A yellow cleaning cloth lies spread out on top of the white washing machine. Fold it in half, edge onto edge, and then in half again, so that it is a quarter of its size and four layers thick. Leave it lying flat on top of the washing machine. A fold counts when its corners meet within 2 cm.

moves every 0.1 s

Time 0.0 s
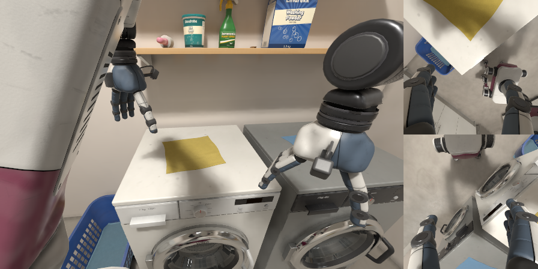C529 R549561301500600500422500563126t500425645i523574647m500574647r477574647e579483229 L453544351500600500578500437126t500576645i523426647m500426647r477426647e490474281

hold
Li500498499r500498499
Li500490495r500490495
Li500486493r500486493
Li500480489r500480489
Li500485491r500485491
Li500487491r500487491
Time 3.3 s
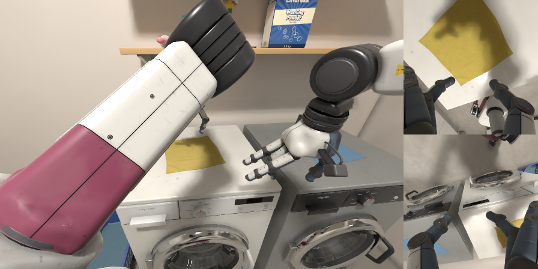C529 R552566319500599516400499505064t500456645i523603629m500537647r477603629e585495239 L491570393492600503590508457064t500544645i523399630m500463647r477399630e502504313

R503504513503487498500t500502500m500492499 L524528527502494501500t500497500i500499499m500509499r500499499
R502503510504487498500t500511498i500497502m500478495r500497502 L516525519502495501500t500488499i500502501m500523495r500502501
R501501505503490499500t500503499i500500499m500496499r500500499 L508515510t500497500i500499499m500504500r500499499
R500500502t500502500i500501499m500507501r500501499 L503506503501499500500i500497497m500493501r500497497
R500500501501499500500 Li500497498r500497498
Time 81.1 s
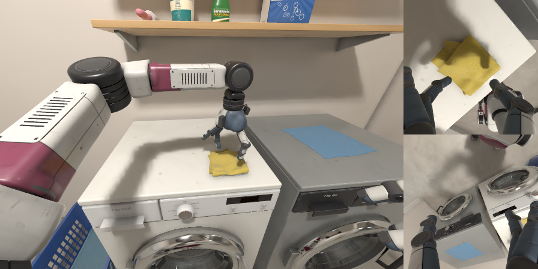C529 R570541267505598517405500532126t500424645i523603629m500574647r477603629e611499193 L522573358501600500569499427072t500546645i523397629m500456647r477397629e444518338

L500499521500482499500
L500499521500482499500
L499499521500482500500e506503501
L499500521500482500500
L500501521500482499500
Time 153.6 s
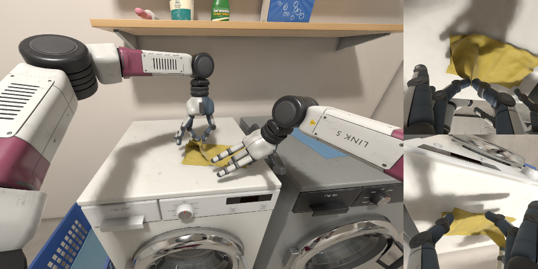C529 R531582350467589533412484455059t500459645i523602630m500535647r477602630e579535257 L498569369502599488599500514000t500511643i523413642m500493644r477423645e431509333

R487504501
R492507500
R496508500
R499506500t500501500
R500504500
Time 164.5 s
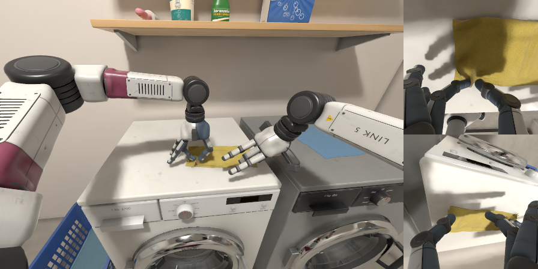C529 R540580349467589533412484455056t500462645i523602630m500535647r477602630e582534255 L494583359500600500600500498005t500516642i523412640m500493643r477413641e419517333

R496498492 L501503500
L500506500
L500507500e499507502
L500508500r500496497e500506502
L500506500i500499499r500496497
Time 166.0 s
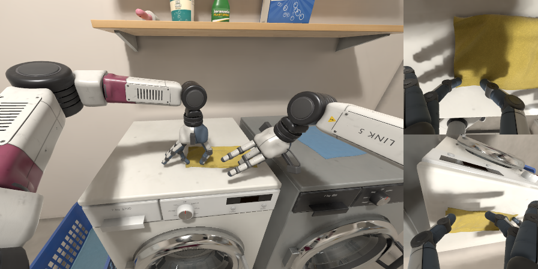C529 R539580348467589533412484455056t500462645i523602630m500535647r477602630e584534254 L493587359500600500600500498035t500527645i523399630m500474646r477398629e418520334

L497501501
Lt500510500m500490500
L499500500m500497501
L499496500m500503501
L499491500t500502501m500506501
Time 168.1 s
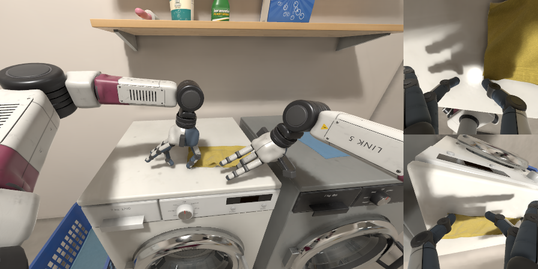C529 R539585349467589533412484455055t500462645i523602630m500535647r477602630e583537255 L481585353483598500598517497042t500531645i523399630m500471647r477398629e414520333

R500503502 L500503501
R500502503 L500502503
R500502504 L500501504
R500501505 L499501505
R500501506 L499501505
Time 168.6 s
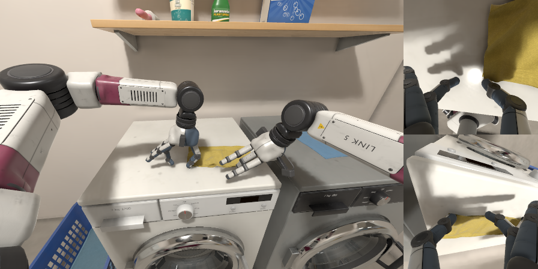C529 R539585351467589533412484455054t500463645i523602630m500535647r477602630e581537256 L481585355483599500598517497041t500530645i523399630m500471647r477398629e415521333

R500498504 L499498504
R500494502 L500493502
R499487496 L502486501
R497481490 L505481500
R498485490 L505485500
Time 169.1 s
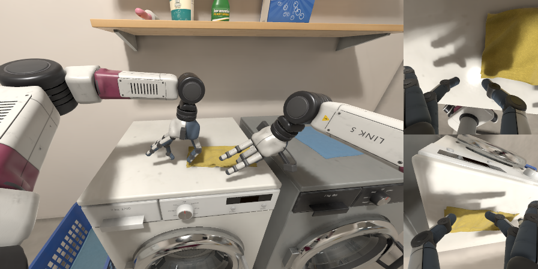C529 R538579350467588533412485455055t500463645i523602630m500535647r477602630e582534255 L482579355483599500598517497041t500530645i523399630m500471647r477398629e415518333

hold
hold
R500500500
Rt500499500m500502500 L500499500t500498500m500502500
R501493497499503499500t500490500m500510500 L501496502500500498500t500495500m500505500
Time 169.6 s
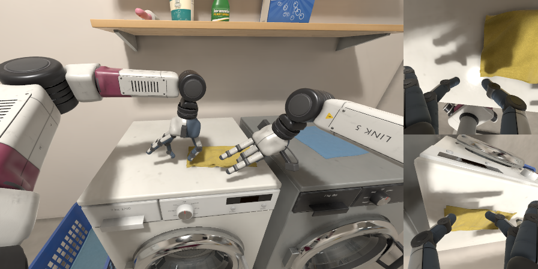C529 R538578349467589533412484455056t500462645i523602630m500536647r477602630e582533254 L482578356483599500598517497040t500530645i523399630m500472647r477398629e416518332

R502484494497507498500t500482500m500518500 L504493506500499496500t500495500m500505500
R506475483496509498500t500478500m500524500 L510492512500498494500t500498499m500503499
R511471471496510498500t500471499m500527499 L515495517500497494500t500495499i500501500m500508498r500502502
R515472462496511498500t500477500m500523499 L518500520500497494500t500499500i500499499m500501500r500499500e511503505
R516475459496511498500t500484500 L517504521500498494500t500496499i500499499m500505499r500501501
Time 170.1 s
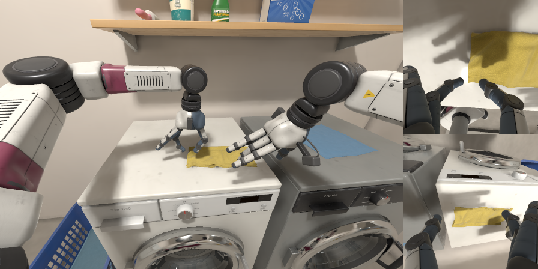C529 R543565336477592533405486473123t500430645i523602630m500571647r477602630e589522247 L489576364493600499600507501028t500525645i523401632m500479646r477397629e419518333

R516477457496510498500 L513506517501498494500t500500501i500496497m500498501r500499500
R517479456495510498500t500496499 L510506512501498494500r500500499
R517481455495510497500 L506505507501498495500m500498501r500498498
R516482455495510497500
R517483455495510498500
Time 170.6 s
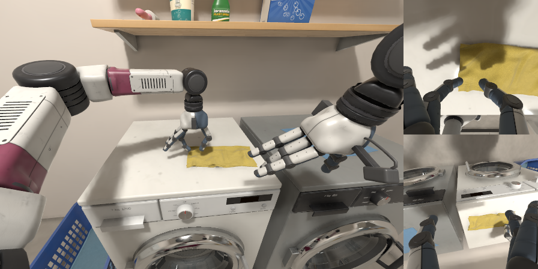C529 R552555312488595530401489492126t500425645i523602630m500574646r477602630e601510230 L493579368501600500600499504029t500525645i523398629m500478647r477397629e421519335

R518484455495510498500
R518485454495510498500t500499500e515490467
R517485454496511498500
R518486454495511498500
R518485454495510497500
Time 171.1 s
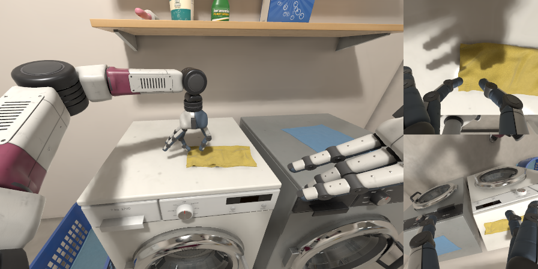C529 R562547288497597525401493513126t500424645i523602630m500574646r477602630e608504211 L493578368501600500600499504029t500525645i523397629m500478647r477397629e420519334

R517486454495510497500
R517487455495511498500
R515490461495511498500
R512492470495510498500
R507495483496507498500
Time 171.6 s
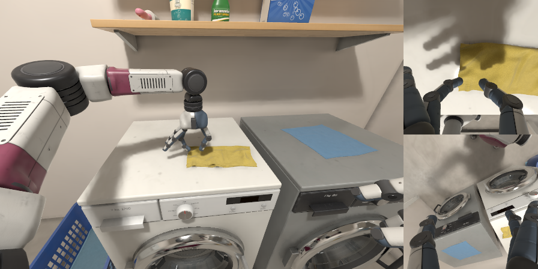C529 R570541268505598518405499531126t500424645i523602630m500574647r477602630e611500194 L493578368501600500600499504029t500525645i523397629m500478647r477397629e420519335

R503498494
hold
R500500500
Lt500499500
L500505499
L500512499
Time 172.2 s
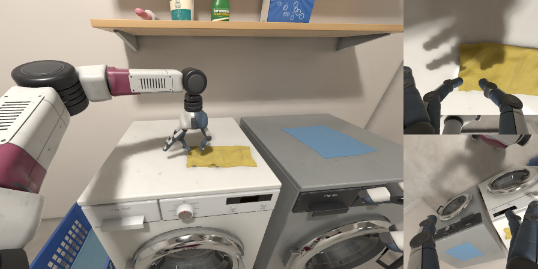C529 R570541267506598516405500532126t500424645i523602630m500574646r477602630e611499193 L493579368501600500600499503029t500524645i523397629m500478647r477397629e420519335

L500515499
L500515500
L499513500
L500510500
L500506500
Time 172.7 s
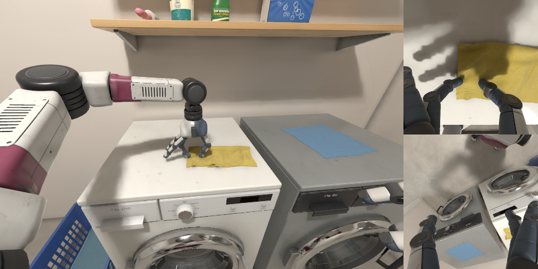C529 R570541267506599516405500532126t500424645i523602630m500574647r477602630e611499193 L493586368501600500600499504029t500524645i523397629m500478647r477397629e420521335

L500503500t500498500m500502500
L500504500t500496499i500501501m500504499r500501501
L499504500t500493498i500504504m500509498r500506505
Li500506505
L498503500i500507506r500506505
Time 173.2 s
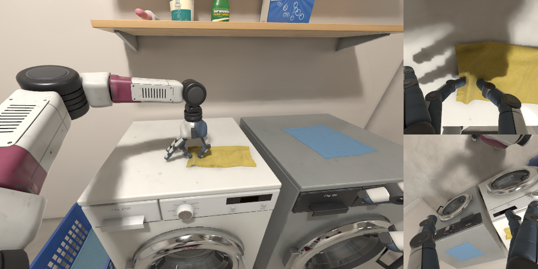C529 R570541267505599516405500532126t500424645i523602630m500574646r477602630e611499193 L492587368501600500600499503017t500519644i523401632m500485645r477401632e420522335

L498503500t500496499i500506505m500504499r500506505
L498502500i500504503r500506505
L498502500t500497500m500502500r500507505
L497502501r500504503
Lm500501500
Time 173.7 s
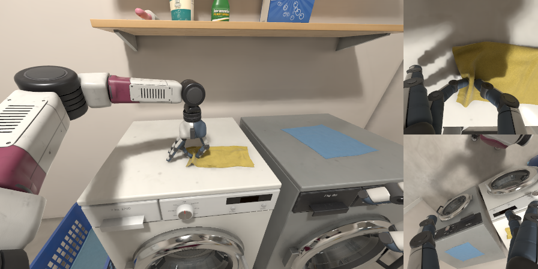C529 R570541267506599516405500532126t500424645i523602630m500574647r477602630e611499193 L492587368501600500600499503008t500515643i523408638m500489644r477410639e419522335

L498502500t500498500i500501501m500501500r500501501
L498502500m500501500r500499500
L497502500
Lt500499500m500501500
L498502501m500501500
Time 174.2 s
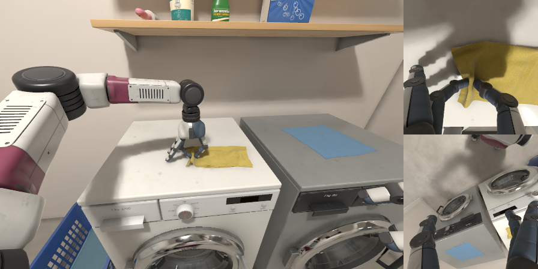C529 R570541267506598516405500532126t500424645i523602630m500574646r477602630e611499193 L491587368501600500600499503005t500513643i523410639m500490644r477410639e418522335

L498502501t500499500
hold
hold
L500500500
L500498500t500496500m500505499
Lt500496499i500501500m500506498r500501500
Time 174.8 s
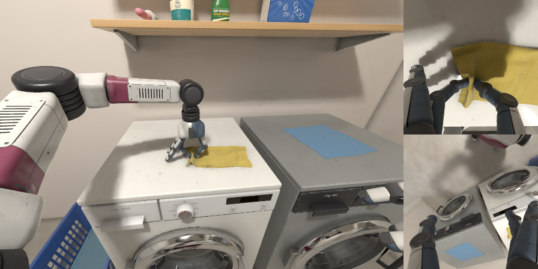C529 R570541267506599516405500532126t500424645i523602630m500574646r477602630e611499193 L490587367501600500600499503004t500513643i523410639m500491644r477410639e418522334

L499498500t500495499
Lt500495499m500505499
Li500498499r500498499
Lm500506498
Lt500494498
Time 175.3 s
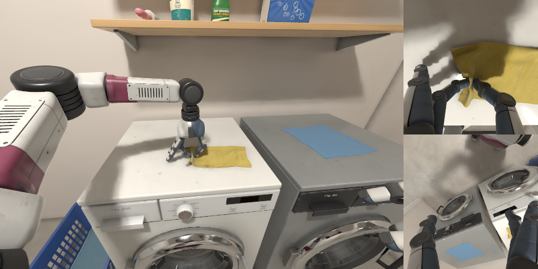C529 R570541267506598516405500532126t500424645i523602630m500574647r477602630e611499193 L490586368501600500600499504001t500511643i523413642m500493644r477413642e418522334

Lm500507498
L497498500
L492496500
L484496500t500493498m500508497
L477497500e482508495
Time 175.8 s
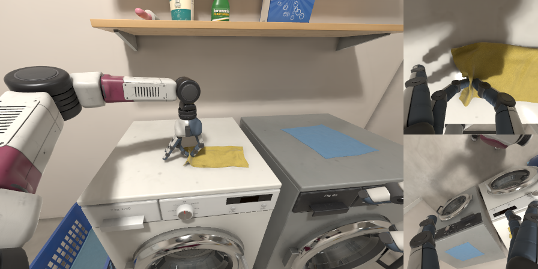C529 R570541267506599516405500532126t500424645i523602630m500574646r477602630e611499193 L487585367501600500600499503001t500511644i523411640m500493644r477411640e415522333

L472498500500500501500e477511493
Re502503502 L471499499e475511492
L474497499t500493497e479511492
L478495499m500509496e482513493
L486490500e490507496
